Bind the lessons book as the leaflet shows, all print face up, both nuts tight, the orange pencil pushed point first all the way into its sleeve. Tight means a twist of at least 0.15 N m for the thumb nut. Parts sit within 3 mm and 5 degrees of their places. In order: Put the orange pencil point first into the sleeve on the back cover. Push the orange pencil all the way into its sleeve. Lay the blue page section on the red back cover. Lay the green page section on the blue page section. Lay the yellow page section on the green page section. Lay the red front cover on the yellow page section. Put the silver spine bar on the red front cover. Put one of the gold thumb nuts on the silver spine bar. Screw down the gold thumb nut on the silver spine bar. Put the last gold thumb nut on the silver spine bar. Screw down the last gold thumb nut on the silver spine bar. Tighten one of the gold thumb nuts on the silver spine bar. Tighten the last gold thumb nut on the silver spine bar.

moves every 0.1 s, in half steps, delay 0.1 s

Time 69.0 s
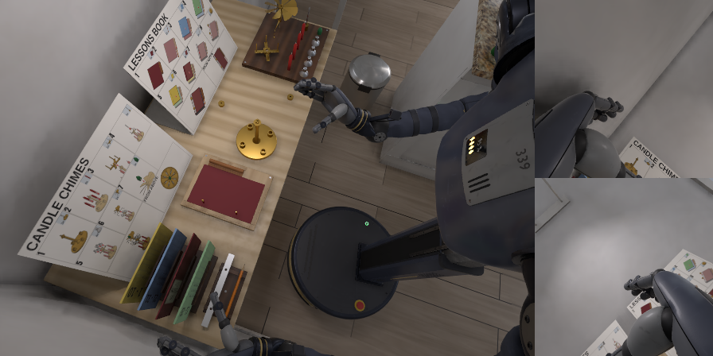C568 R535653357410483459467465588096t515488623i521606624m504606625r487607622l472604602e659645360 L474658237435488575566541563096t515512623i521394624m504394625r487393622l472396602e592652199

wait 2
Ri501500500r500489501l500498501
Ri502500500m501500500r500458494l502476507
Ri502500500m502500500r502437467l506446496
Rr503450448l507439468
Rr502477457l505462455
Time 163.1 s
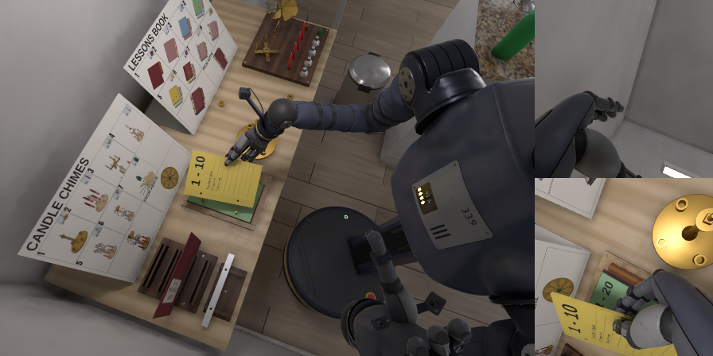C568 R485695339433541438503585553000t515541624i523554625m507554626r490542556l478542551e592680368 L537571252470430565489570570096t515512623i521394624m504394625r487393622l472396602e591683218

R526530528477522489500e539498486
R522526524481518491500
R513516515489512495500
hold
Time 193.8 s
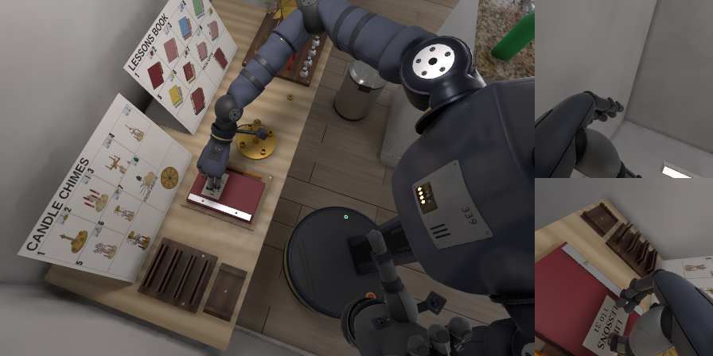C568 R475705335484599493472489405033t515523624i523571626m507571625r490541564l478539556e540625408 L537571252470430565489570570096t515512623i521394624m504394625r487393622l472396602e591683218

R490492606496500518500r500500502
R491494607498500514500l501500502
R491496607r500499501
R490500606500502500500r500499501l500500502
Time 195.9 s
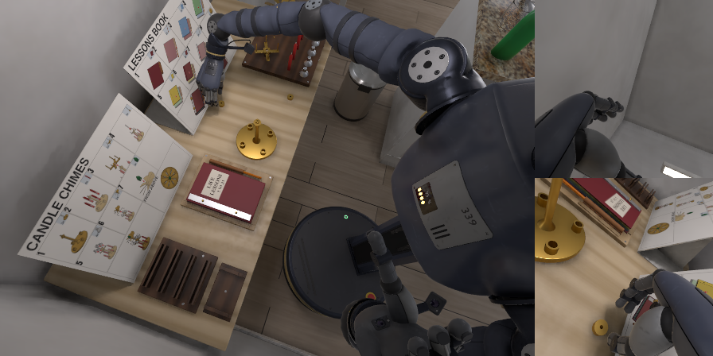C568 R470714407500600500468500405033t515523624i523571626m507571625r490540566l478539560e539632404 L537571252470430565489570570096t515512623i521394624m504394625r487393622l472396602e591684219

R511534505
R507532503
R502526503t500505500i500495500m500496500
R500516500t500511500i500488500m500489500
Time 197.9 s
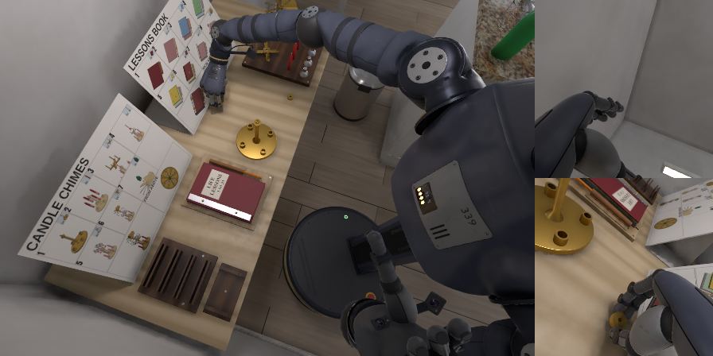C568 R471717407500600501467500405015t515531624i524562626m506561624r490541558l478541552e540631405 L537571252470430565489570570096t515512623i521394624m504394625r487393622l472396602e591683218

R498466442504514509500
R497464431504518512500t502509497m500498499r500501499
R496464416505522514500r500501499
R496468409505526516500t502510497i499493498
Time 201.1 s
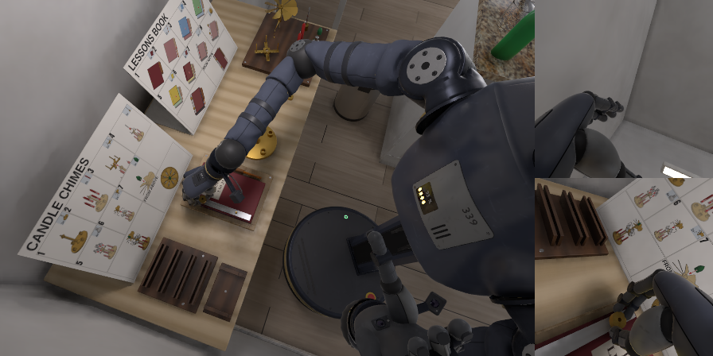C568 R464711314500600500407500463015t515531624i524562626m506560624r490543556l478542551e533647389 L537571252470430565489570570096t515512623i521394624m504394625r487393622l472396602e591683218

R500508500
Rt501510497i498494498
Rt501511497i498493498m500498499
hold
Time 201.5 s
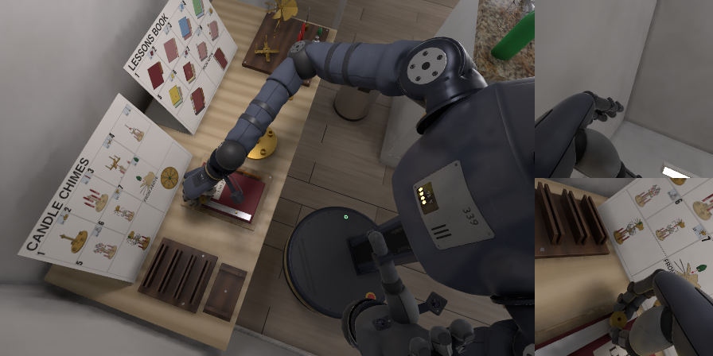C568 R464712314499600500407499463014t515531624i524562625m506560624r490543556l478542551e533648388 L537571252470430565489570570096t515512623i521394624m504394625r487393622l472396602e591683218

hold
R500502500t502505499i499494498m500498499
R501500502t502506499
hold
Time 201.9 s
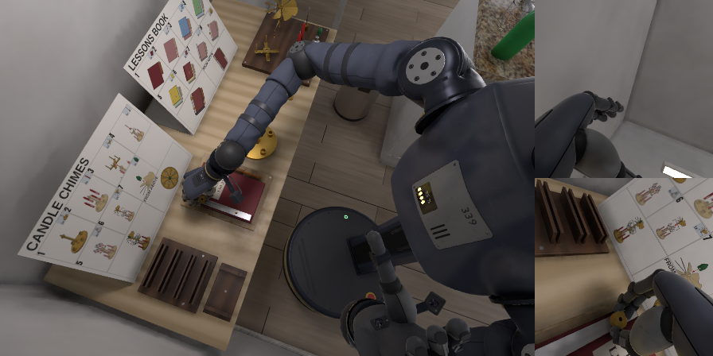C568 R464712315500600500407500463015t515531624i524562626m506561624r490543556l478542551e533648388 L537571252470430565489570570096t515512623i521394624m504394625r487393622l472396602e591683218

R500500503
R501500502t502508498i499493498m500497499
Rt502506498i499494498
hold
Rt502507498i499493498
Rt501506499
Rt501507498
Rt502509498i499492498m499496498
Rt502511497i498491498m499495498
R500500497t502512497
R500500497500530500500t502509497e497514485
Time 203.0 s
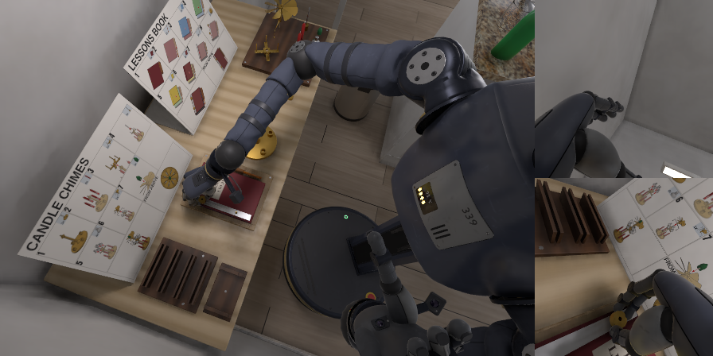C568 R464712315500600500407500463014t515532624i524562626m506560624r490543556l478542551e533648388 L537571252470430565489570570096t515512623i521394624m504394625r487393622l472396602e591683218

R500500497500574500500t502508498i499492498m500497499
R500500497500602500500
R499500498500612500500t502510497i499492497e491556413
R499500498500614500500t503512497m500496498
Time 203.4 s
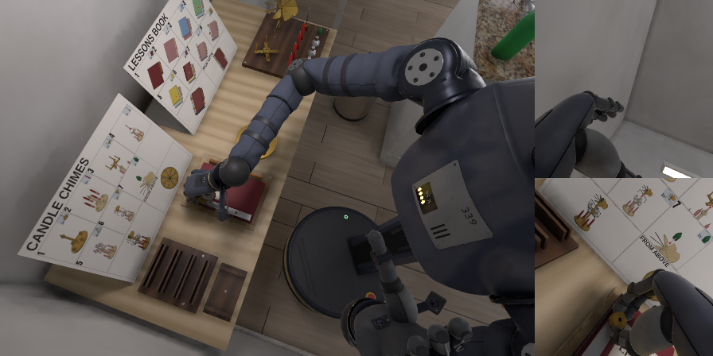C568 R464712315500600499404500528014t514531624i524561626m506560624r490543556l478542551e532657376 L537571252470430565489570570096t515512623i521394624m504394625r487393622l472396602e591683219

R499500498500614500500t503513496
R500500500502614499500e480528386
R500498500502614499500
R500498500503592500500
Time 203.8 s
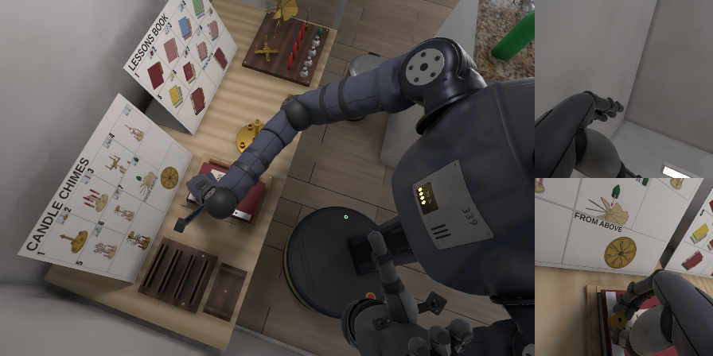C568 R464712315500600499456501590014t514531624i524561625m506560624r490543556l478542551e528664353 L537571252470430565489570570096t515512623i521394624m504394625r487393622l472396602e591683219

R500498497503558500500
R499498496500536500500e481486470
R499498496500528500500t503511497m500497499e452452505
R500498500500528500500t503509498e446442514
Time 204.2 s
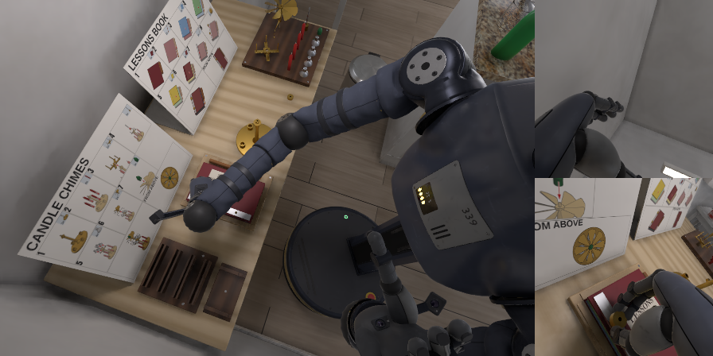C568 R464712314499600500489500599014t515532624i524562625m506561624r490543556l478542551e523660346 L537571252470430565489570570096t515512623i521394624m504394625r487393622l472396602e591683219

R500500503499530498500t503510497i498491497e462458503
R498500501499530498500t503512496i498491497m500496498e474470492
R500498500499532498500e477472485
R500500500500560500500t503511497i499492498m500497499e471462469
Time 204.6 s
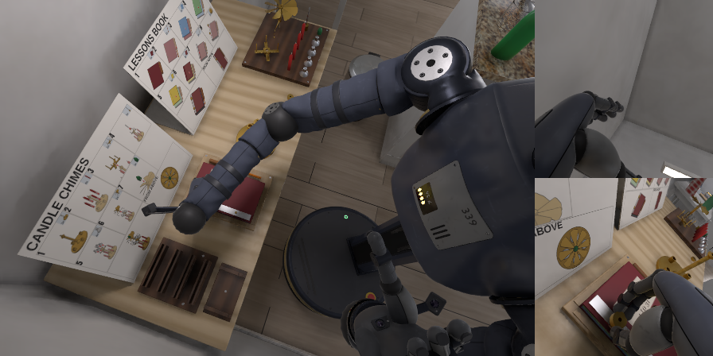C568 R464712314500600500512500599014t515531624i524561625m506560624r490543556l478542551e516652345 L537571252470430565489570570096t515512623i521394624m504394625r487393622l472396602e591683218

R500500500500586500500t502509498i499493498e469458453
R498498501500566500500t501504499i499498499m500499499
R500498503499522498500t501500500i500501500m500501500
R500498503499462498500t501498500i500503500m500502500
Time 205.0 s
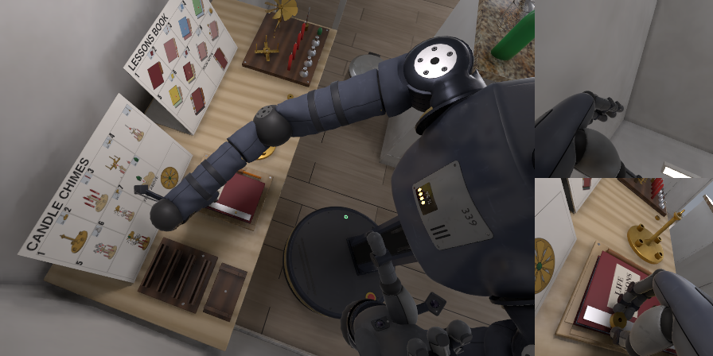C568 R464712314500600500551500586016t514530624i524562625m506561624r490543556l478542551e512647339 L537571252470430565489570571096t515512623i521394624m504394625r487393622l472396602e591683218

R500500503500414500500t501497500i500503500m500503500e502500558
R498500501500392500500t500496500i500504500m500504500
R500500500500388500500t500495500i500506500m500506501r500498503l500499503
R502500499500390500500m500506501r500498506e506480587
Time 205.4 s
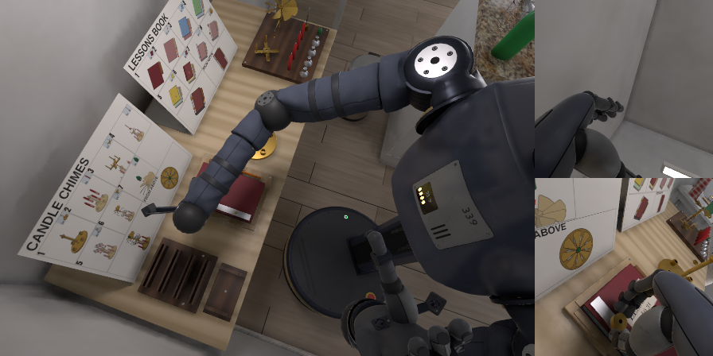C568 R464712315500600500482500598025t514526624i524567625m506565624r490542557l478541552e513646353 L537571252470430565489570570096t515512623i521394624m504394625r487393622l472396602e591683218

R503500500500390500500r501498506l501498506
R501500502500390500500r500500503
R503500500500388500500r500500502l500500503e515462588
R500498500500388500500r500500502l500500502
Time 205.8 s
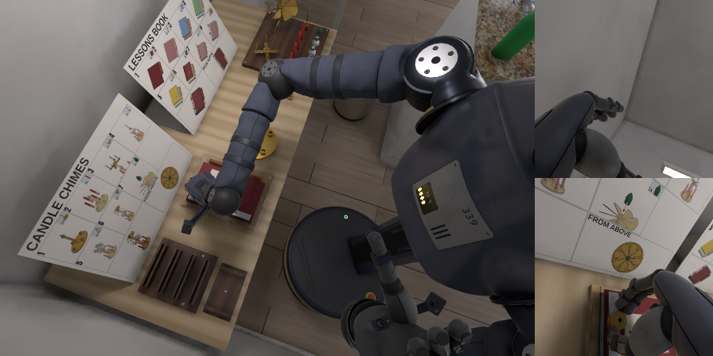C568 R464712315500600501415499553031t515524624i524570625m506569625r490540562l478539557e516639372 L537571252470430565489570570096t515512623i521394624m504394625r487393622l472396602e591683218

R500498500499390498500r500500502e521452581
R500500500497390500500r500500502
R498498501497394500500t500503500i500497500m500498500r500500502l501500501
R497498500498430501500t500511500i500489500m500489500e508466531
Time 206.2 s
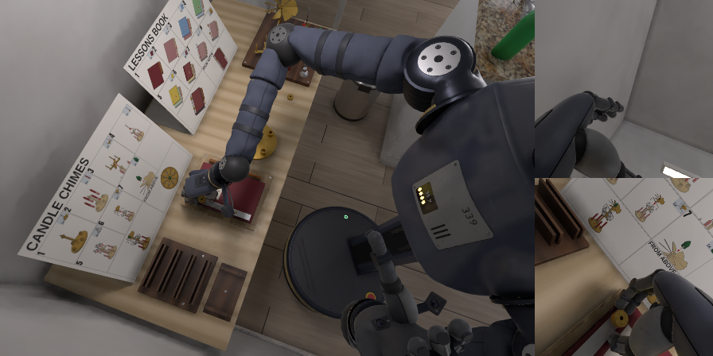C568 R465712315501600501403501475030t515524624i524569625m506569625r490540565l478539559e520630387 L537571252470430565489570570096t515512623i521394624m504394625r487393622l472396602e591683218

R496496498t501503500i500499500m500499500
Ri500499500m500499500
R498500497t500503500m500502500
R497500500t500503500
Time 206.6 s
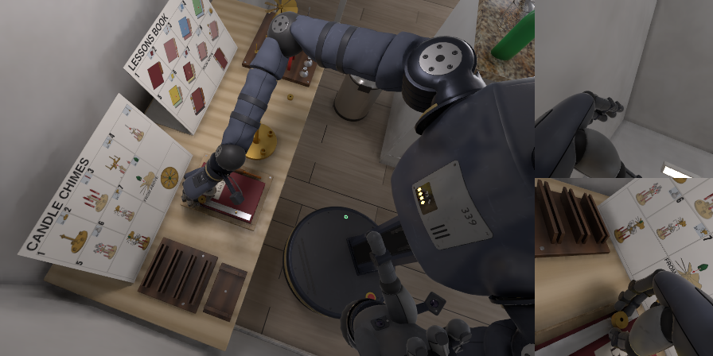C568 R464712314500600500407500464022t515529624i524566625m506566625r490540566l479539559e520628388 L537571252470430565489570570096t515512623i521394624m504394625r487393622l472396602e591683218

Rt500504500
Rt500502499i500498499m500498499
Rt501507498i499495499m500496499r500500498l500500498
Rt501512496i499493498m500494498r500500497
Rt501513496m500495498l501500497
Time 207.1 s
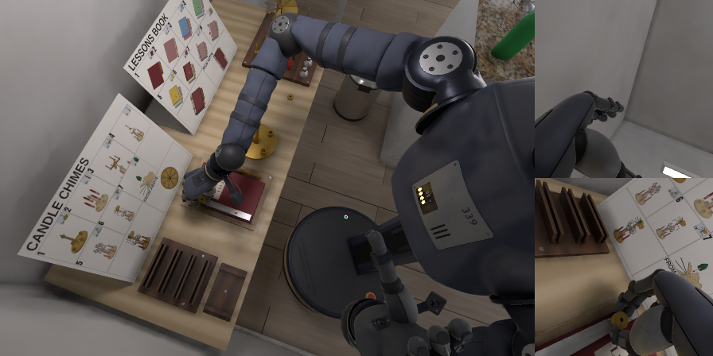C568 R464712314500600500407500464016t515532624i523563625m506563624r490540564l479539558e520628388 L537571252470430565489570570096t515512623i521394624m504394625r487393622l472396602e591683218

R499500498500520500500t501517495i499493498m500494498r500500497
R499500498500564500500t502517495r500500497l501500498
R499498498500598500500t502518494i499492498m500493498l500500498e484542450
R496500498500612500500t502518494i499491497m500492497r500500497l500500498
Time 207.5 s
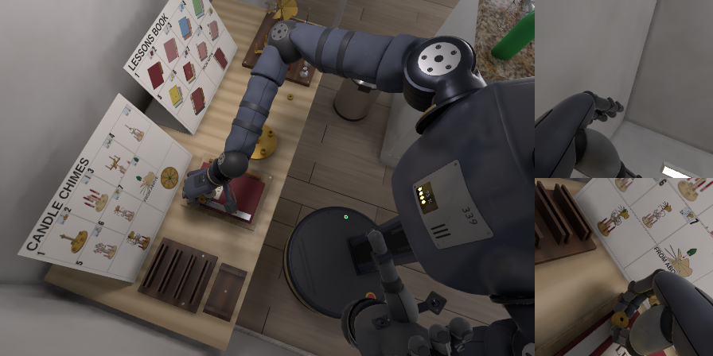C568 R464712314500600500400500504014t515533624i524563625m506563625r490540561l479539555e519634383 L537571252470430565489570570096t515512623i521394624m504394625r487393622l472396602e591683218

R496500498500614500500l500500498e475544417
R497500500500614500500r500501497l500501498
R498500501503614500500
R500500500503614500500e485534405
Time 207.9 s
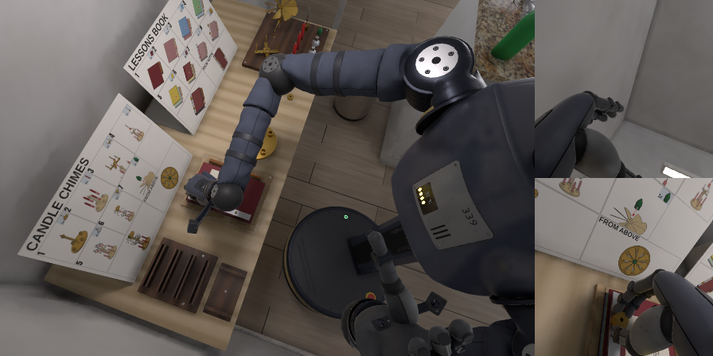C568 R464712314500600499435501576014t515533624i524561624m506562624r490541558l479540553e515643365 L537571252470430565489570570096t515512623i521394624m504394625r487393622l472396602e591683219

R500500500502612499500i498493498r500501499l500501498
R500500500500612500500
R501500502500612500500
R501500502502612499500t503518494r499501499e493498416
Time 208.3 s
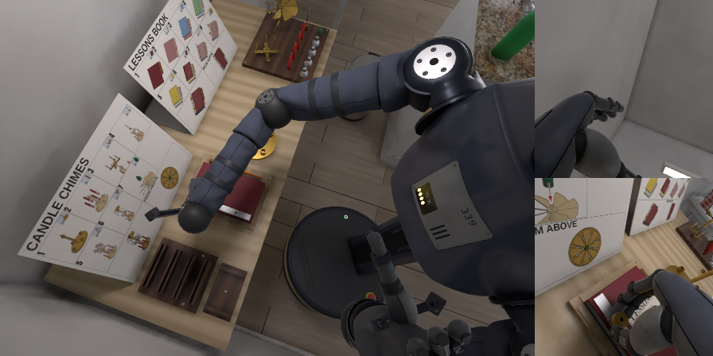C568 R464712314499600499514501599014t515533624i524561625m506562624r490542557l478541551e513648346 L537571252470430565489570570096t515512623i521394624m504394625r487393622l472396602e591684219

R503500500502590499500t502510497i499496499m500496499r500501499
R503500500500546500500t500501500i500499500m500499500r500499500
R501500502500492500500t499498500i500501500m500501500r500499501
R501500502500436500500t499497500i500502500m500503500
